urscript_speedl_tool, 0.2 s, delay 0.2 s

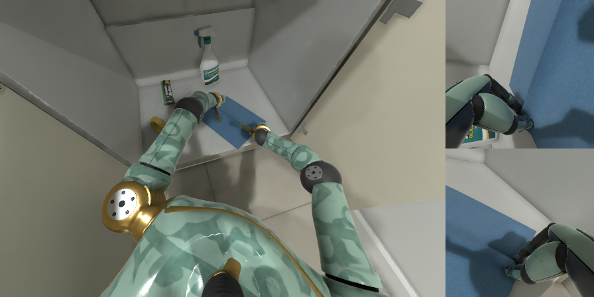R 135 565 392, -32 90 29, 68 0 74, 0, tips 15 31 105, 15 43 106, 5 37 61. L -34 564 550, -36 87 34, -68 1 -74, 0, tips 12 -31 105, 14 -44 106, 5 -37 60. Camera 577, 0 88 48, 100 0 0

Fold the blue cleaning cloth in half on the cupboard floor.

speedl(in_tool([0.037, 0.022, -0.073, -0.08, 0.02, -0.12]), a=5) # right
rq_move(255) # right
set_thumb([0.000, 0.000, 0.000]) # right
set_index([0.000, 0.000, 0.000]) # right
set_middle([0.000, 0.000, -0.008]) # right
speedl(in_tool([-0.044, -0.002, -0.073, -0.01, 0.02, -0.11]), a=5) # left
rq_move(255) # left
set_thumb([0.000, 0.000, 0.000]) # left
set_index([0.000, 0.000, 0.000]) # left
set_middle([0.000, 0.000, -0.008]) # left
